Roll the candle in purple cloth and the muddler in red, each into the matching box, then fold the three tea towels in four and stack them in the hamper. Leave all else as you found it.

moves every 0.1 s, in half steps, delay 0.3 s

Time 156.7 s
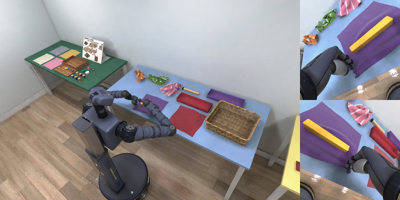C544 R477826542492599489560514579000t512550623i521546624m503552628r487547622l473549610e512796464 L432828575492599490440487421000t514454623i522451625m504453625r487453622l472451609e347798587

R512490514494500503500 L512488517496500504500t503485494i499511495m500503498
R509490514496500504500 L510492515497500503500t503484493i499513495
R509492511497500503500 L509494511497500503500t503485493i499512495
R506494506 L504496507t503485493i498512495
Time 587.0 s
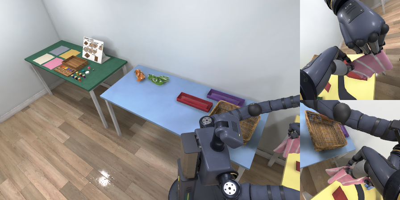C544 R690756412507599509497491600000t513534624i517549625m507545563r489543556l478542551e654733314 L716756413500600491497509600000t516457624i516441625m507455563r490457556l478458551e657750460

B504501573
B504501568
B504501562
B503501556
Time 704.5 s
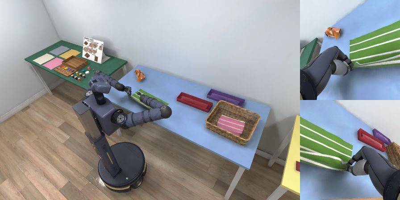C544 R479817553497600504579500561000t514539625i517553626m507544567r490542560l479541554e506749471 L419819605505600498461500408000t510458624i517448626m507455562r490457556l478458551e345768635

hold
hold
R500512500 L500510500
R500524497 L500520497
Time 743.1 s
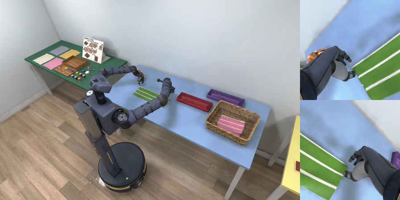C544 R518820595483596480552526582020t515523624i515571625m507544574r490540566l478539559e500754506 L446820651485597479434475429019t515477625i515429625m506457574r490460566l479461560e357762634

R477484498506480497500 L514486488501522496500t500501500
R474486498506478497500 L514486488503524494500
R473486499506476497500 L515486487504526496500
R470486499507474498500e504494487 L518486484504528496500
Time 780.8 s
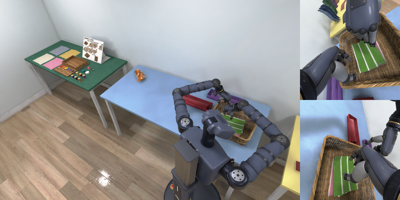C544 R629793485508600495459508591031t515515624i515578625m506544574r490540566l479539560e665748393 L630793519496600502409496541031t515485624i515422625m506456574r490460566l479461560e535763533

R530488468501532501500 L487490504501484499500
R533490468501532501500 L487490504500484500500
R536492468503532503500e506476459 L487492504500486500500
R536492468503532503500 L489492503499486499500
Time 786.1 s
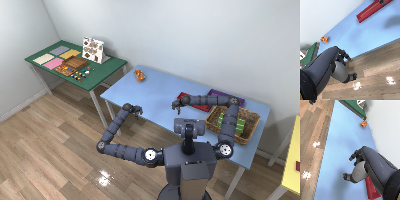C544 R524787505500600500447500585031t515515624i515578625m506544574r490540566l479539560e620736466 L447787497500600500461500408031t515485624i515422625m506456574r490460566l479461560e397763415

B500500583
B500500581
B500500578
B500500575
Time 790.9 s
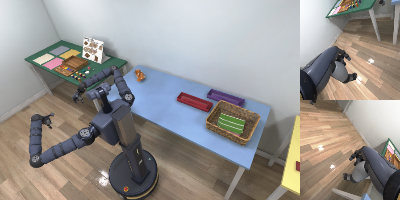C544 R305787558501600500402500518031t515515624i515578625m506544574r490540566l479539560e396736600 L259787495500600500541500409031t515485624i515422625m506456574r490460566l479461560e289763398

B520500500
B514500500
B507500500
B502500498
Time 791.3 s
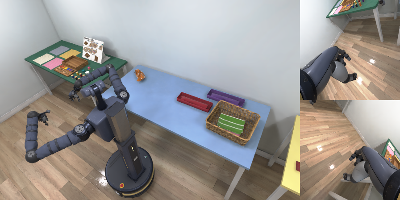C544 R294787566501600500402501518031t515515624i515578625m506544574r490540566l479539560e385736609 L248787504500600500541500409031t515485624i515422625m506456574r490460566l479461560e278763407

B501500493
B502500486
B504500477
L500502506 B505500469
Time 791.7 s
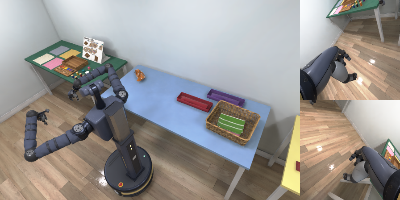C544 R293787568500600500402500518031t515515624i515578625m506544574r490540566l479539560e382736612 L246787506500600500541500409031t515485624i515422625m506456574r490460566l479461560e275763409

R501500504 B507500462
B508499456
B509499450
B510499444
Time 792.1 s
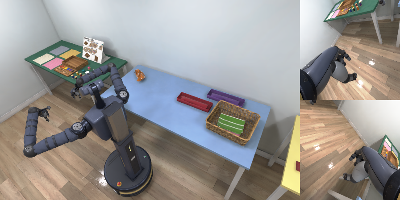C544 R297787576500600500403500526031t515515624i515578625m506544574r490540566l479539560e388736613 L247787518500600500534500406031t515485624i515422625m506456574r490460566l479461560e269763418

R501500501 B511499439
R501500501500502500500 B512499433
L501498501 B513499429
B514499425
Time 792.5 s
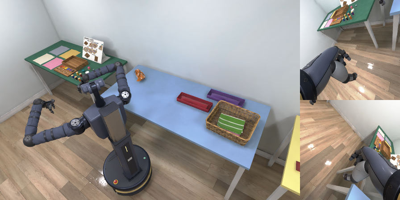C544 R310787593500600500409500540031t515515624i515578625m506544574r490540566l479539560e404736615 L250787543500600500519500402031t515485624i515422625m506456574r490460566l479461560e257763439

L501500501 B514499422
R503500500 L501500501 B514499419
R503500500 B514499417
B515498416
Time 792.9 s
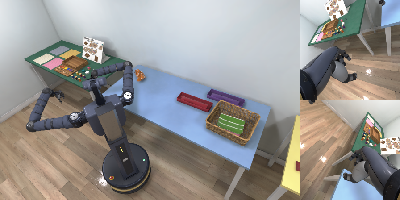C544 R331787613500600500420500560031t515515624i515578625m506544574r490540566l479539560e427736614 L262787577500600500497500400031t515485624i515422625m506456574r490460566l479461560e246763473

B515498416
L501500501 B515498417
B515498418
B515498419
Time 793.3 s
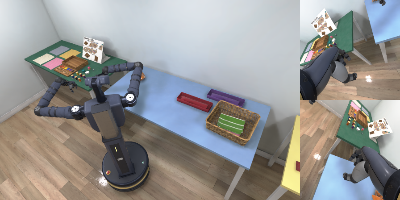C544 R360787629500600500438500578031t515515624i515578625m506544574r490540566l479539560e453736606 L284787611500600500472500404031t515485624i515422625m506456574r490460566l479461560e243763514

B514499422
B513499426
B512499428
B512499432
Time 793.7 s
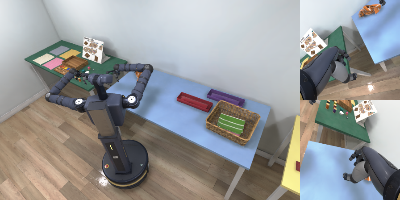C544 R391787637500600500459500591031t515515624i515578625m506544574r490540566l479539560e476736592 L313787639500600500450500414031t515485624i515422625m506456574r490460566l479461560e249763556

B511499437
L499500499 B510499443
B509499449
B508499456
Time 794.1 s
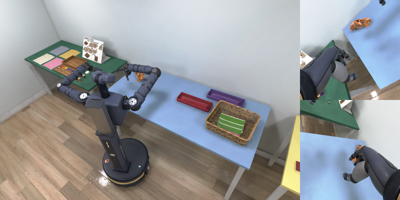C544 R418787638500600500479500598031t515515624i515578625m506544574r490540566l479539560e492736575 L343787656500600500433500426031t515485624i515422625m506456574r490460566l479461560e263763589

R497500500 L499498499 B506499462
R497500500 B505499469
B504499476
B503499484
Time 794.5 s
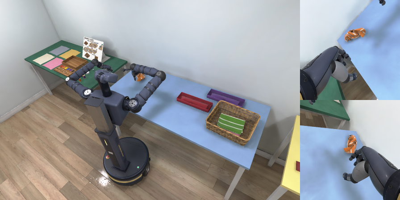C544 R437787635500600500493500600031t515515624i515578625m506544574r490540566l479539560e502736561 L365787664500600500423500437031t515485624i515422625m506456574r490460566l479461560e278763610

R497498500500498500500 L496500499 B501499492
hold
hold
L500500500
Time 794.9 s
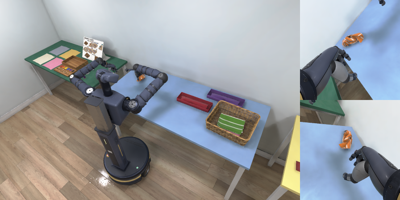C544 R445787633500600500499500600031t515515624i515578625m506544574r490540566l479539560e505736554 L375787666500600500419500442031t515485624i515422625m506456574r490460566l479461560e286763620

hold
hold
hold
R497500503500498500500t500502500i500499500 B500500500
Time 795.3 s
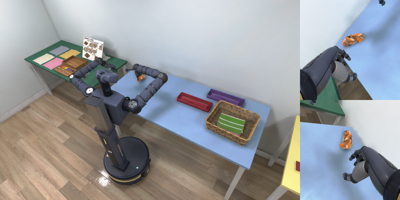C544 R444787633500600500499500600031t515515624i515578625m506544574r490540566l479539560e505736554 L374787666500600500419500442031t515485624i515422625m506456574r490460566l479461560e286763620

R496502521500492500500t500506500i500495500
R492504543499486499500
R490510560497480500500t500505500i500495500
R486514570497476500500t500502500
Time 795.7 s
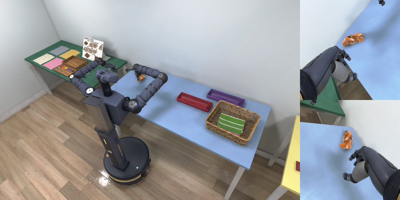C544 R444787634500600500497500600029t515516624i515578625m506544574r490540566l479539560e505736554 L374787666500600500419500442031t515485624i515422625m506456574r490460566l479461560e286763620

R486518572499472499500t501506499i501493499m500500498r500500498l500501498
R486522575499470499500t500501500i500498500m500499500r500500499l500501500
R486530578499468499500t500504499i500495499m500500499r500500499l500500499
R486534578499466499500t499498500i499502500m500500501r500500501l500500501
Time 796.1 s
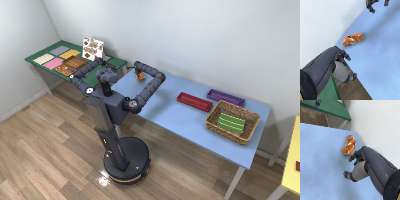C544 R442790647501600497482503598021t515522624i515572625m506544574r490540566l479539560e501740562 L374787666500600500419500442031t515485624i515422625m506456574r490460566l479461560e286763620

R487540577499466499500
R489542572499466499500
R490542568499466499500t500499501
R491542561499468499500
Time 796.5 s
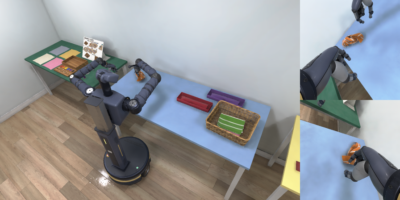C544 R439796664503600495458505591017t515524624i515569625m506543573r490540566l478539559e491750574 L374787666500600500419500442031t515485624i515422625m506456574r490460566l479461560e286763620

R492538545499476499500
R498530531500484497500
R501524525500488497500
R500520520500490497500
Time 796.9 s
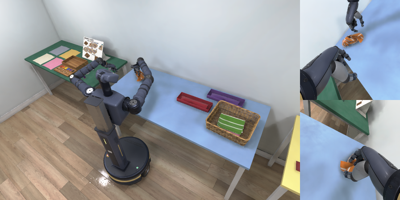C544 R437805677504600494438507578020t515523625i515571625m506543574r490540566l478540560e474761586 L374787666500600500419500442031t515485624i515422625m506456574r490460566l479461560e286763620

R497514511500494497500e413500513
Re451498505
hold
R504500499500500500500
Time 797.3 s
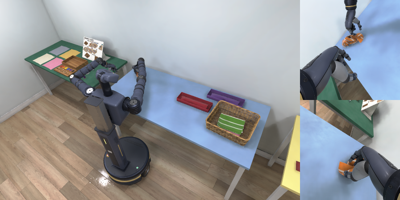C544 R437811682506600493431509572020t515523625i515571625m506543574r490540566l478540560e456764591 L374787666500600500419500442031t515485624i515422625m506456574r490460566l479461560e286763620

hold
R504500499e528502497 L501500499 B500500501
R504498496e551504493 L503500497 B502500503
R505498491500502500500e556500490 L504500493500502500500 B504500506
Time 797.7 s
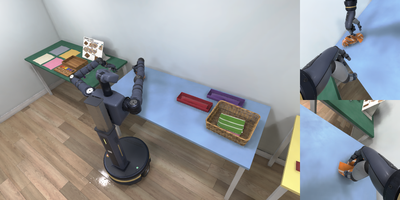C544 R437811682506600493431509572020t515523625i515571625m506543574r490540566l478540560e450764592 L374787666500600500419500442031t515485624i515422625m506456574r490460566l479461560e286763620

R505502489 L505500491 B505500510
R505502486500502500500 L504500490500502500500 B506500513
R507498481 L507498487500502500500 B507500515
R514498477500504500500 L512500487500504500500 B508500516
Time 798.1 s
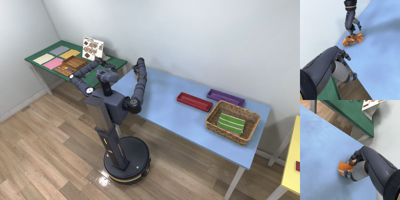C544 R437811682507600494431509572020t515523625i515571625m506543574r490540566l478540560e458764592 L374787666500600500419500442031t515485624i515422625m506456574r490460566l479461560e285762620

R522500474499506501500 L518500487500506500500 B509500517
R525500474499506501500 L522500485500506500500 B509500518
R526500475500506500500 L524500487500506500500 B509500517
R526500475500506500500 L522500488500506500500 B508500516
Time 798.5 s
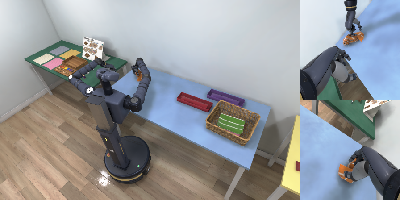C544 R433811683507600494429509570020t515523625i515571625m506543574r490540566l478540560e468764595 L371787666500600500420500440031t515485624i515422625m506456574r490460566l479461560e283763619

R529498475501506501500 L524500490500506500500 B508500514
R528500477500506500500 L524500490500506500500 B507500512
R528500482 L523500494500504500500 B505500509
R521500487499504501500 L520500497500504500500 B503500507
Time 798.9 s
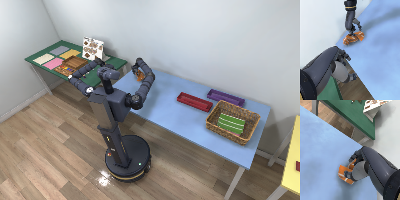C544 R432811683507600494429509570020t515523625i515571625m506543574r490540566l478540560e478763598 L370787666500600500420500440031t515485624i515422625m506456574r490460566l479461560e282762619

R518498490 L517498497500504500500
R518498493500504500500 L516498498500504500500
R515500495 L514500500
R510500496500502500500 L510500501500502500500
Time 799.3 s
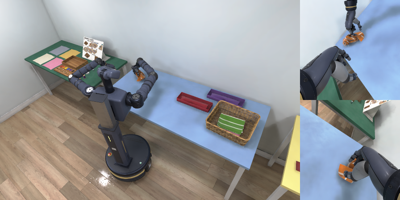C544 R434811683506600494430509570020t515523625i515571625m506543574r490540566l478540560e484763600 L372787666500600500420500440031t515485624i515422625m506456574r490460566l479461560e282762620

R504500499
hold
hold
L499500499
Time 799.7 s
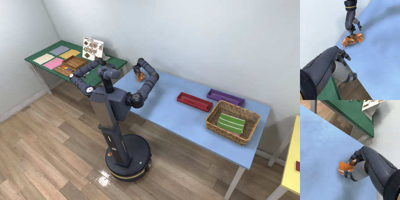C544 R437811682506600494431509572020t515523625i515571625m506543574r490540566l478540560e487763599 L375787666500600500418500442031t515485624i515422625m506456574r490460566l479461560e284762622

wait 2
R499506504500498500500
R497514511500496500500
R496520518499492499500
R496524521499490499500
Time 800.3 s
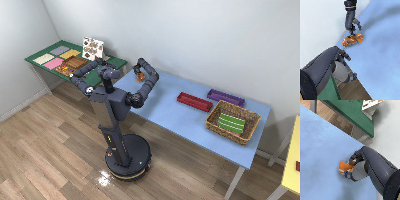C544 R437811682506600494431509572020t515523625i515571625m506543574r490540566l478540560e487763598 L375787666500600500418500442031t515485624i515422625m506456574r490460566l479461560e284762622

R495532520499490499500
R496534518500488497500
R496536516500488497500
R497538511499488499500
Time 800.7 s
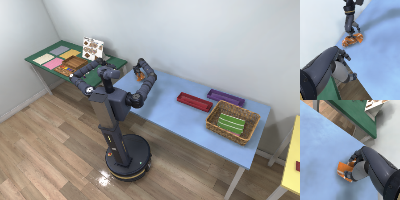C544 R436816686507599493427510567020t515523625i515571625m506543574r490540566l478540560e482766601 L375787666500600500418500442031t515485624i515422625m506456574r490460566l479461560e284762622

R499540507499490499500
R500538503
R500536500
R501532499
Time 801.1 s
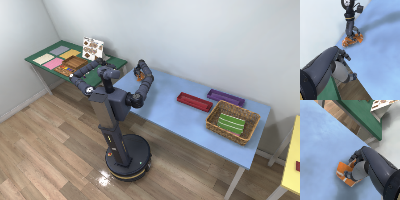C544 R436824689509599492421512560020t515523625i515571625m506543574r490540566l478540560e474771604 L375787666500600500418500442031t515485624i515422625m506456574r490460566l479461560e284762622

R500526500
R500520500
R500510500
hold
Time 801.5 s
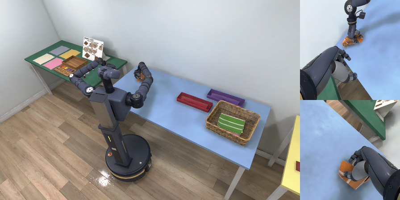C544 R436831689510599493421512560020t515523625i515571625m506543574r490540566l478540560e472775605 L375787666500600500418500442031t515485624i515422625m506456574r490460566l479461560e284762622

hold
Rt500504500i500499501
R500500500t500506500i500496501
Rt500506500i500495500
Rt500506500i500493500
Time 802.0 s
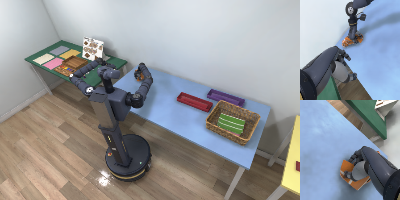C544 R436833689510599493421512560020t515523625i515571625m506543574r490540566l478540560e472777605 L375787666500600500418500442031t515485624i515422625m506456574r490460566l479461560e284762622

Rt500505500i500493500
Rt500505500i500494500
Rt500505500i501493500
Rt500505500i501493500
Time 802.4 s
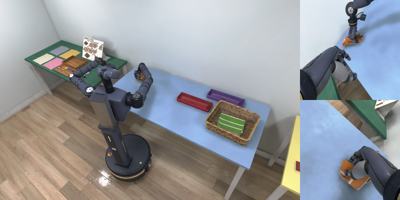C544 R436833689510599493421512560011t515529625i515566626m506543574r490540566l478540560e472777605 L375787666500600500418500442031t515485624i515422625m506456574r490460566l479461560e284762622

Rt500505500i501493500
Rt500506499i501493499
Rt500506500i501493499
Rt500506500i501494499
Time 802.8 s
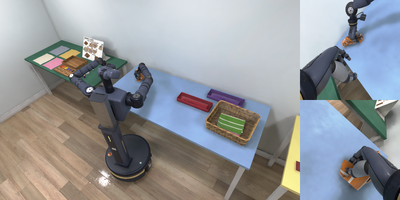C544 R436833689510599493421512560000t515536625i516558626m506543574r490540566l478540560e472777605 L375787666500600500418500442031t515485624i515422625m506456574r490460566l479461560e284762622

Rt500507499i501493498
Rt501505498i501495498
Rt501510497i502490497m500500499r500500499l501500499
Rt501515495i502486495m500500497r500500497l501500497
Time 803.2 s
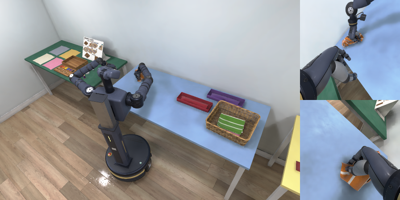C544 R436833689510599493421512560000t515539626i516553626m506543574r490540566l478540560e472777605 L375787666500600500418500442031t515485624i515422625m506456574r490460566l479461560e284762622

hold
Rm500500497r500500497l501500497
Rm500500497r500500497
Rm500500497l500500498
